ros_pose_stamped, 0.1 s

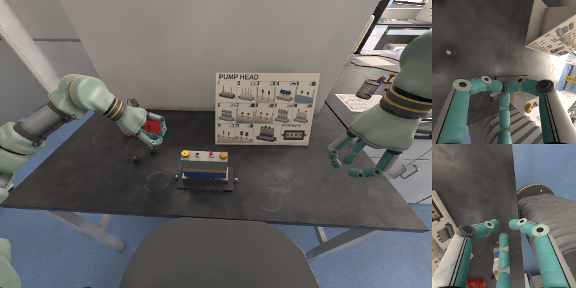R 346 -289 1039, 0 0 -100, -77 64 0, 21, tips 0 -18 147, 16 10 146, -16 9 147. L 503 219 954, 22 -54 -81, 63 -56 54, 6, tips 0 10 132, 11 -6 132, -10 -5 132. Base. Head 3 45. Camera 106 4 1332, 70 4 -71, 5 -100 0
right_pose: {position: {x: 0.3456, y: -0.2890, z: 1.0393}, orientation: {x: 0.422, y: -0.907, z: 0.001, w: 0.000}}
right_gripper: {position: 0.0207}
right_thumb: {thumb_x: 0.0000, thumb_y: -0.0182, thumb_z: 0.1469}
right_index: {index_x: 0.0161, index_y: 0.0096, index_z: 0.1464}
right_middle: {middle_x: -0.0159, middle_y: 0.0087, middle_z: 0.1465}
left_pose: {position: {x: 0.5031, y: 0.2187, z: 0.9541}, orientation: {x: 0.883, y: 0.358, z: -0.002, w: 0.305}}
left_gripper: {position: 0.0064}
left_thumb: {thumb_x: 0.0000, thumb_y: 0.0101, thumb_z: 0.1318}
left_index: {index_x: 0.0109, index_y: -0.0058, index_z: 0.1324}
left_middle: {middle_x: -0.0100, middle_y: -0.0048, middle_z: 0.1323}
base: {forward: 0.0000, left: 0.0000, turn_left: 0.000}
head: {pan: 0.053, tilt: 0.785}

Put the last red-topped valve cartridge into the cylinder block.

right_gripper: {position: 0.0208}
right_index: {index_x: 0.0163, index_y: 0.0096, index_z: 0.1464}
right_middle: {middle_x: -0.0159, middle_y: 0.0083, middle_z: 0.1461}
left_pose: {position: {x: 0.4969, y: 0.2077, z: 0.9731}, orientation: {x: 0.872, y: 0.304, z: -0.003, w: 0.383}}
left_gripper: {position: 0.0000}
left_thumb: {thumb_x: 0.0000, thumb_y: 0.0082, thumb_z: 0.1306}
left_index: {index_x: 0.0060, index_y: -0.0039, index_z: 0.1297}
left_middle: {middle_x: -0.0052, middle_y: -0.0032, middle_z: 0.1295}
base: {forward: -0.0001, left: 0.0000, turn_left: 0.000}
